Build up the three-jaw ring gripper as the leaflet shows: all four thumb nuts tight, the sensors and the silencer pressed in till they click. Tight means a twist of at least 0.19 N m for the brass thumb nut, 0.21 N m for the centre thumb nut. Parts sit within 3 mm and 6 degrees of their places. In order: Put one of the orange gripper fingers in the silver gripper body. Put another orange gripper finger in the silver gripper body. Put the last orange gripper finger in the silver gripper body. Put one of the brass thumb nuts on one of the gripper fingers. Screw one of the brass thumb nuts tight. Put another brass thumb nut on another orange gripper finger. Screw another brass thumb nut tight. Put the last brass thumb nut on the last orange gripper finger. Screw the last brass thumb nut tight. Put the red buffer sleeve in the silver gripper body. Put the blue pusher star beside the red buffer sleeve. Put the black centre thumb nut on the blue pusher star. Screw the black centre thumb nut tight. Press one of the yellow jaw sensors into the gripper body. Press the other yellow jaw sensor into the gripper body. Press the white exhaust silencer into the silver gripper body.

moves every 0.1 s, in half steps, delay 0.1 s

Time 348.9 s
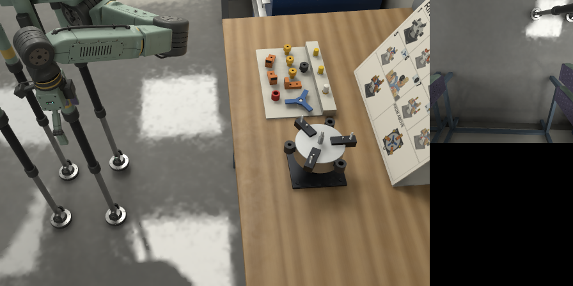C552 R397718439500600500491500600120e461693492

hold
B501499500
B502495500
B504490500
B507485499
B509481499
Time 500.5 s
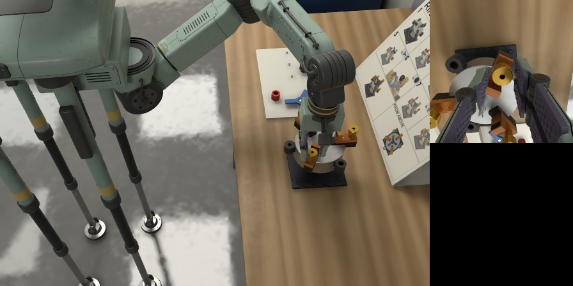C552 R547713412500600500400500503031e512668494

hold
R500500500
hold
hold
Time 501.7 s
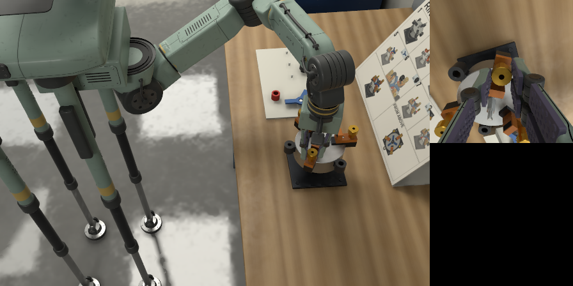C552 R547713412500600500406500534023e514671494

R500500500500618500500e517536497
R498500500500618500500
R498500500500616500500e506514499
R498500502500616502500e502504500
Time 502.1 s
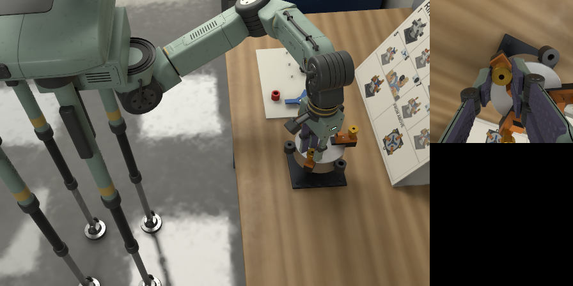C552 R547713412500600500462500593023e518679493

R498500502500618502500e500500502
R498500502500620500500e500500502
R498500502500618500500e502506500
R497500504500616500500e498496502
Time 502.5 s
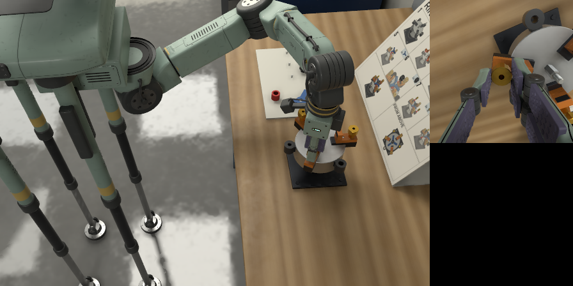C552 R547713411500600500544500590023e518680493

R499500504502616500500e500500500
R499500504502616500500e498494500
R499500504502618500500e500500500
R499500504502620500500e498494502
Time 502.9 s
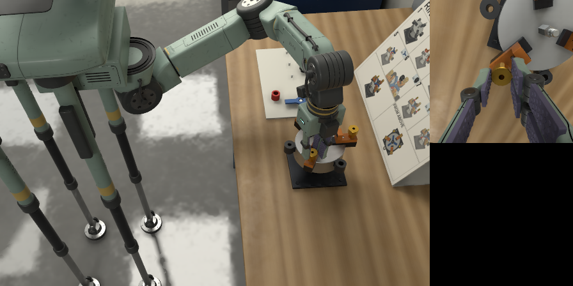C552 R546713411500600500596500529023e518680493

R501500504502618500500e498496502
R501500504502618500500e500500502
R501500504500616500500e498498502
R501500504500618500500e502504500
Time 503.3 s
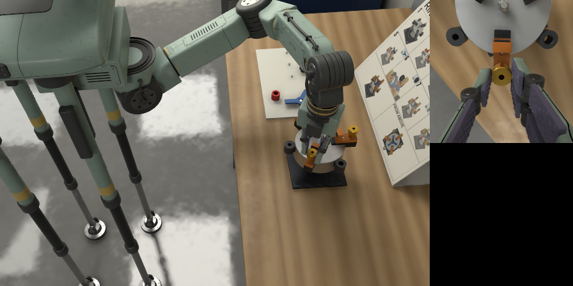C552 R546713411500600500585500448023e518680493

R501500504500618498500e498496502
R503500505500620498500e500500500
R504500503500618498500e498496502
R504500503500616500500e500498500
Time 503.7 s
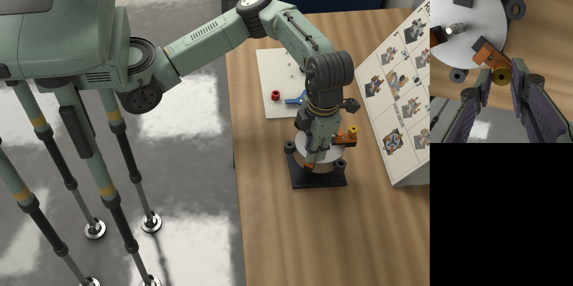C552 R546713412500600500517500402023e518680493

R504500503500618500500e504508499
R504500503500612498500e500500500
R502500502500572498500e493488503
hold
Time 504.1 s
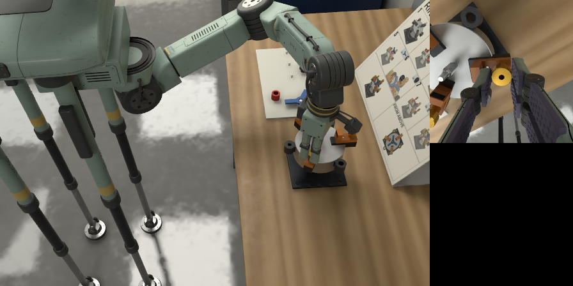C552 R546713412500600500441500420023e519680493

R502500502500504500500
hold
hold
R502500500500498500510
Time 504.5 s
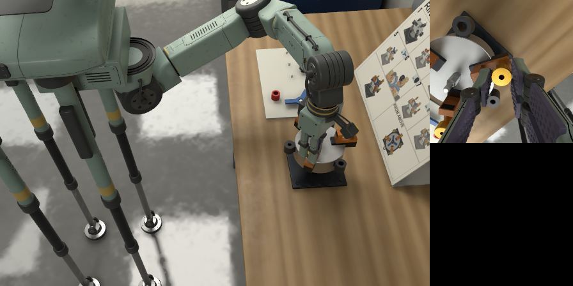C552 R546713412500600500431500428023e518679493

R502500500500498500508
hold
hold
R500500500500492500500
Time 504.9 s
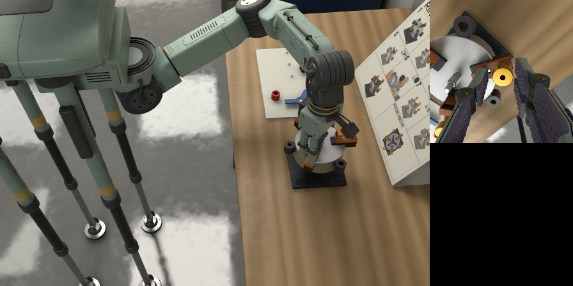C552 R547713412500600500431500428031e518679493

R500500500500454500500e493484503
R500498502500412500500
R500498502500388500500e481460505
R500500502500382500500
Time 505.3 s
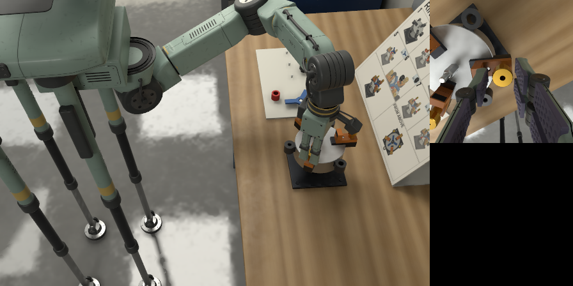C552 R547713412500600500456500410031e517676494

R500500500500380500500
R500500500500380500500e494488501
R500500500500380500500e500500500
R500500500500380500500e500500500
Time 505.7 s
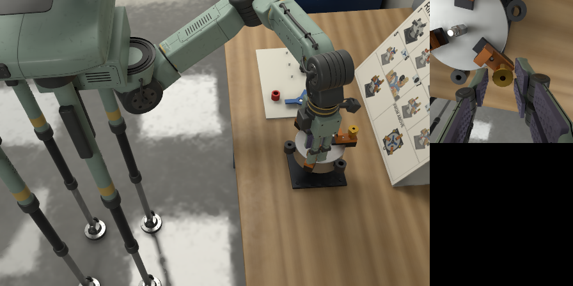C552 R547713412500600500537500407031e514670494

R498500500500380500500e500502500
R498498500500382500500e500500500
R500500500500384500500e504508499
R500500498500380500500
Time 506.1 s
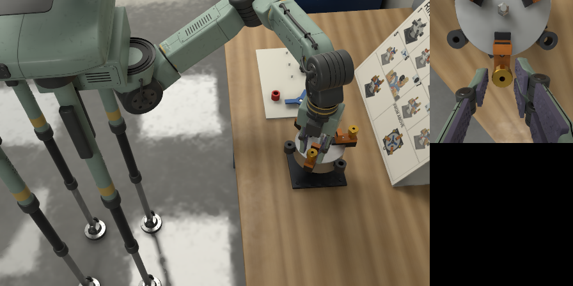C552 R546713412500600500594500465031e514671494

R500500498500382500500e502504498
R500498500500382500500
R500502500500382500500e504506501
R500500500500380500500
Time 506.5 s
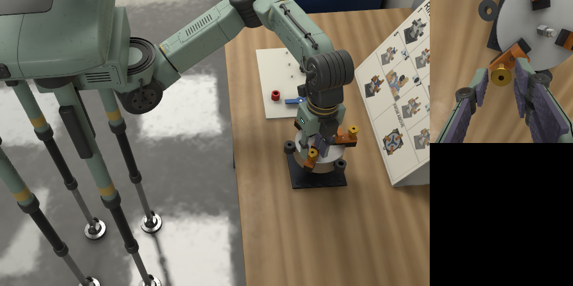C552 R546713412500600500589500546031e514671494

R500500498500380500500e504508501
R500500500500382500500
R500502500500380500500e502506500
R500500500500380500500
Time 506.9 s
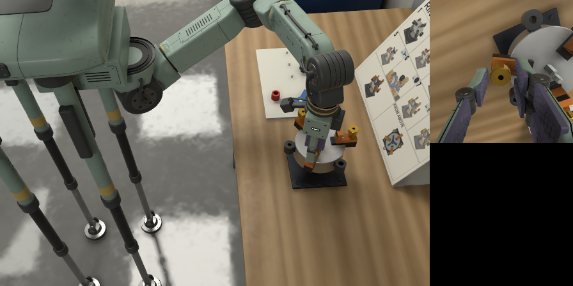C552 R546713412500600500525500597031e514671494

R500500500500382500500e502506500
R502498500500380500500
R502500500500380500500e504506501
R500500500500382500500
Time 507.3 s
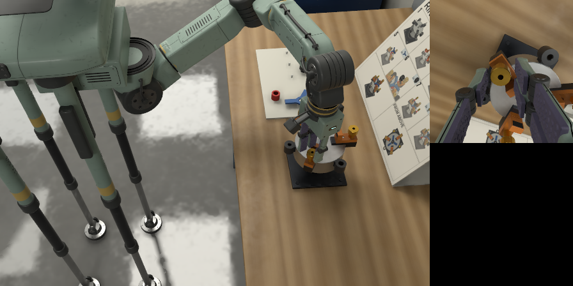C552 R546713412500600500444500583031e514671494

R500502500500382500500
R500500500500390498500e494492501
R500498500500428500500
R500500500500470500500
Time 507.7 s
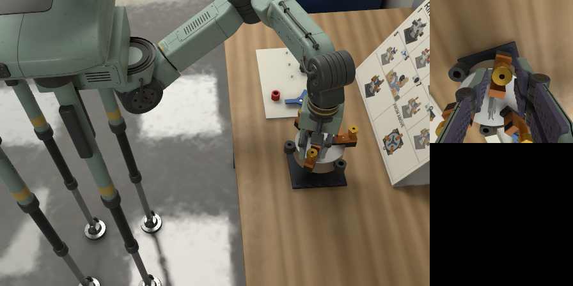C552 R547713412500600500401500516031e513668494

hold
R500500500500500500483
R500500500
hold
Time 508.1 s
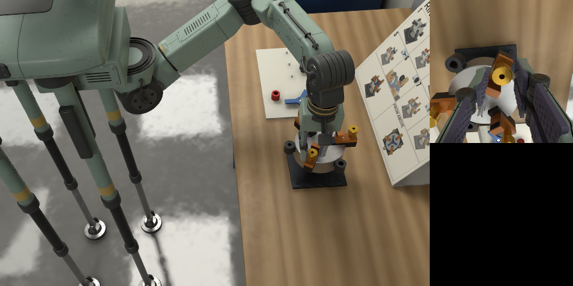C552 R547713412500600500400500503031e513669494

hold
hold
hold
hold
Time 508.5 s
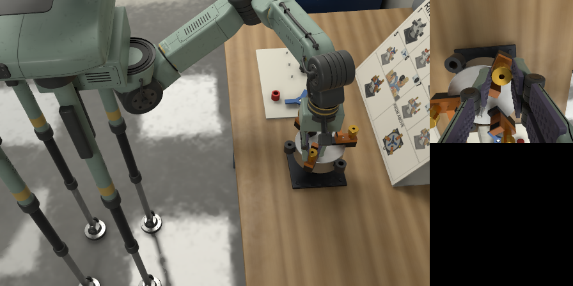C552 R547713412500600500400500503024e513669494

hold
R500500500500508500500
R500500500500546500500
R500500500500590500500
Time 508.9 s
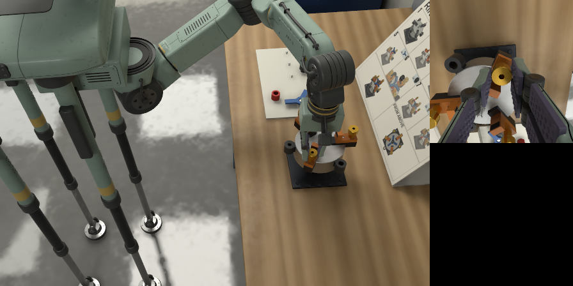C552 R547713412500600500400500505023e513669494

R500500500500614500500
R500500500500618500500e519538497
R498500500500616500500
R498500500500618500500e506516499
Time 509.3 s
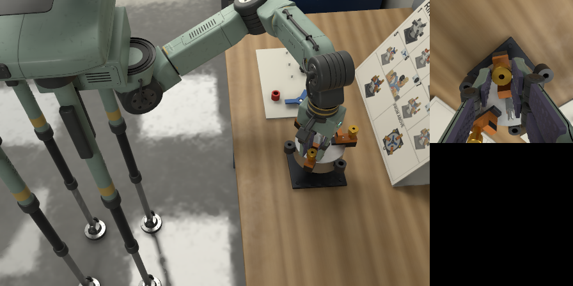C552 R547713412500600501427500569023e517677493

R498500500500618500500e502506500
R498500502500618502500e502506502
R498500502500618502500e500500502
R498500502500618500500e500502502
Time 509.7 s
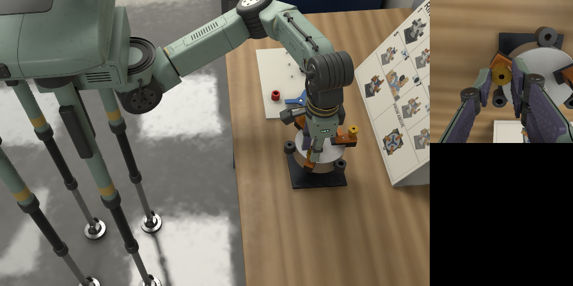C552 R547713411500600500503500600023e519680493

R497500504500620500500e497496504
R497500504500620500500e500502502
R497500504502620500500e498496502
R499500504502618500500e500498500
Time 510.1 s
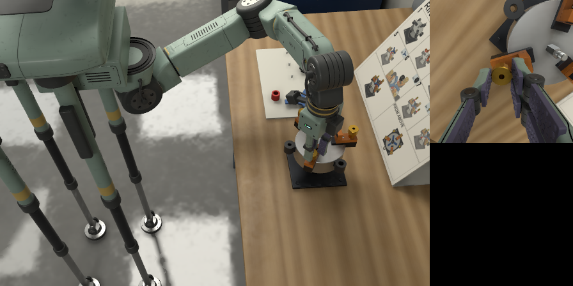C552 R547713411501600499576500565023e518680493

R499500504502618500500e502504500
R499500506502618500500e498496502
R501500506502618500500e500502500
R501500506502618500500e498494502
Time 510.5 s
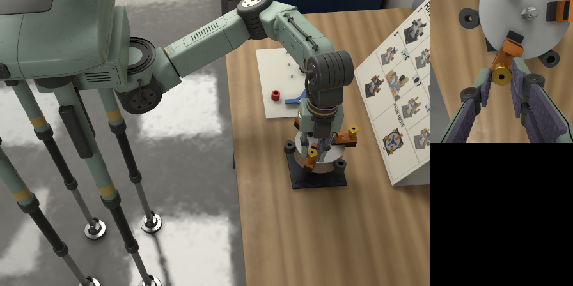C552 R546713411500600499599500487023e518680493

R501500504502616498500e500500500
R501500504502618498500e498496502
R503500505500616498500e500500500
R503500505500618500500e495492503
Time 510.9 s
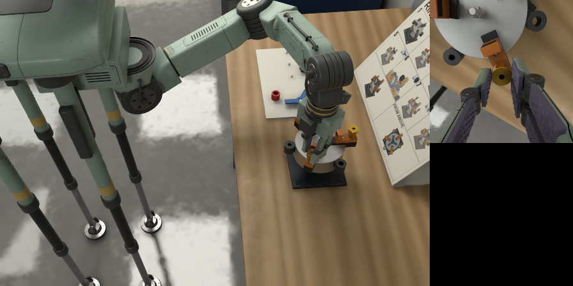C552 R546713411500600500557500418023e519680493

R504500503500618500500e498494502
R504500503500620498500e500500500
R504500503500618498500e498494500
R504500503500610500500
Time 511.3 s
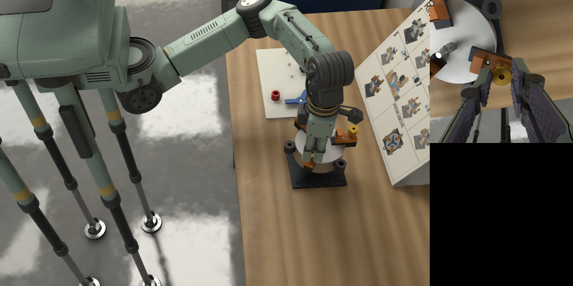C552 R546713412500600500477500403023e518680493

R502500502500572500500e502506498
hold
hold
hold
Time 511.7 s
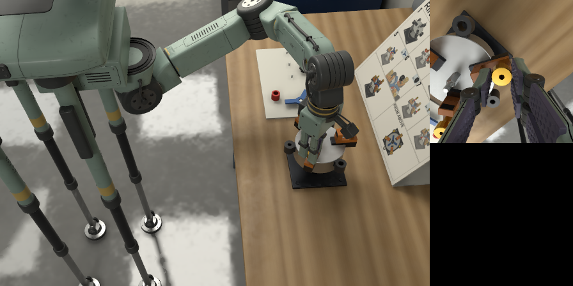C552 R546713412500600500431500428023e519680493

R502500500500500498510
R502500500500500498507
hold
hold
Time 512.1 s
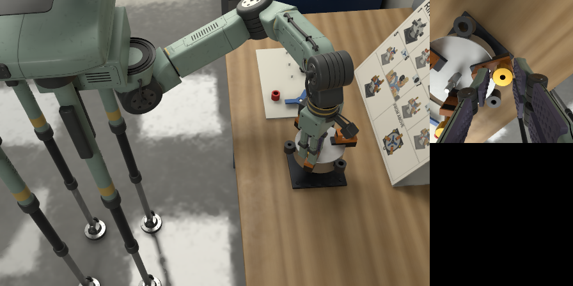C552 R547713412500600500431500428031e519680493

R500500500500476500500
R500500502500434500500e493482503
R500498502500402500500e487470506
R500498502500392500500e483464505
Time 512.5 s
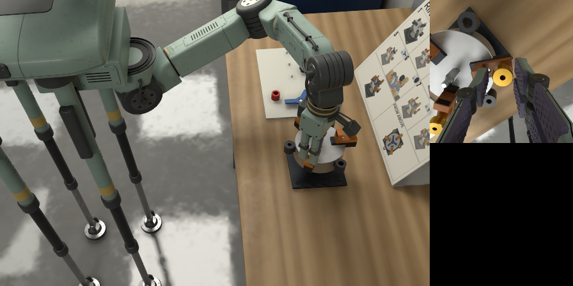C552 R547713412500600500447500415030e518679493

R500500500500390500500
R500500500500392500500e481464503
R500500500498390500500e491482502
R500498500498392500500
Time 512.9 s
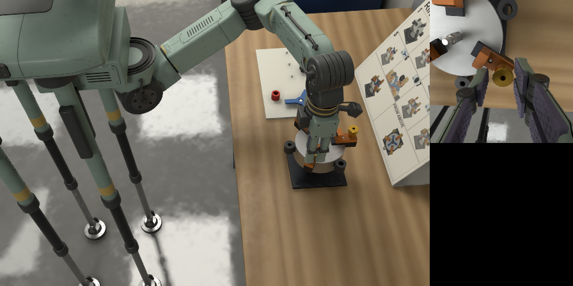C552 R547713412500600501521501402030e515672494

R500500500500392500500e502506500
R500500500500390500500
R498500500500390500500e500500500
R498500500500392500500e500498500
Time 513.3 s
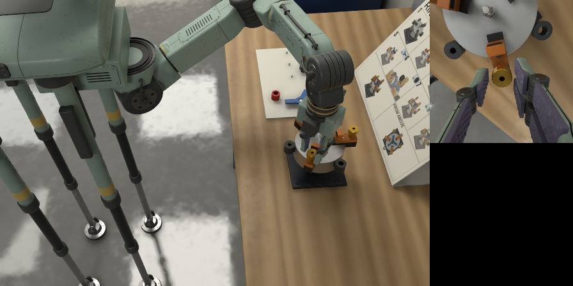C552 R547713412500600500583500445030e514671494

R498500500500394500500e502502500
R500500500500392500500e502504500
R500500500500392500500e502504498
R500500498500390500500e502504500
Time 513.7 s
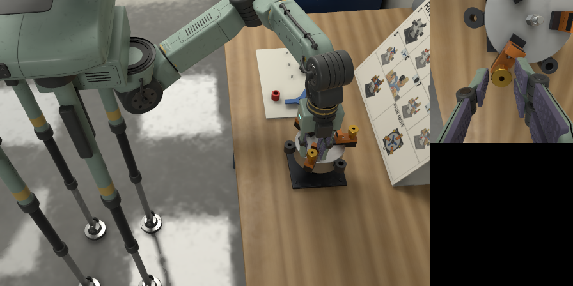C552 R546713412500600500598500518030e514671494

R500500498500390500500
R500500500500390500500e500500500
R500500500500388500500
R500500500498390500500e502506500
